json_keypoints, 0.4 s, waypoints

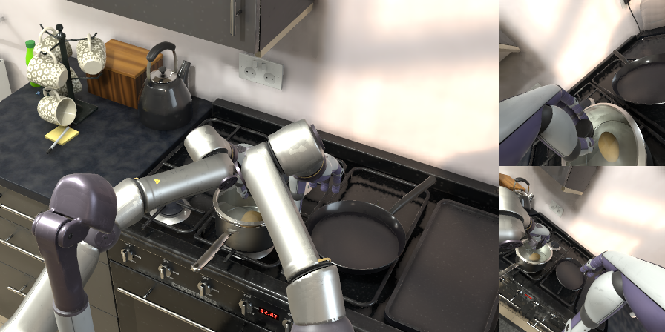R 306 -349 392, 0 0 -100, 93 -36 0, 106, tips 16 -12 136, 28 115 137, 6 116 138, -18 116 134. L 587 -222 182, 11 -7 -99, -85 52 -13, 29, tips 17 -25 137, 24 -71 138, 5 -71 138, -13 -64 134. Camera -685 -311 1272, 78 6 -63, 9 -100 2
{"right": {"points": [305.7, -348.8, 511.7, 247.3, -325.9, 391.7, 364.3, -371.4, 391.7], "thumb": [16.4, -12.1, 135.8], "index": [28.4, 114.7, 137.3], "middle": [5.5, 115.6, 137.8], "ring": [-17.6, 115.8, 133.9]}, "left": {"points": [573.0, -213.9, 300.9, 565.8, -209.6, 178.7, 607.6, -235.1, 185.3], "thumb": [16.5, -25.1, 136.7], "index": [24.2, -70.9, 138.3], "middle": [5.5, -71.0, 138.0], "ring": [-13.0, -64.4, 133.9]}}

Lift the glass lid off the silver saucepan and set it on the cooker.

{"right": {"points": [305.7, -348.7, 511.7, 247.2, -325.8, 391.7, 364.3, -371.3, 391.7]}, "left": {"points": [583.3, -190.3, 354.9, 582.5, -189.4, 233.7, 611.5, -207.1, 238.2], "thumb": [19.5, -54.1, 128.8], "index": [23.2, -52.9, 132.3], "middle": [5.5, -62.1, 134.0], "ring": [-13.2, -64.3, 134.0]}}
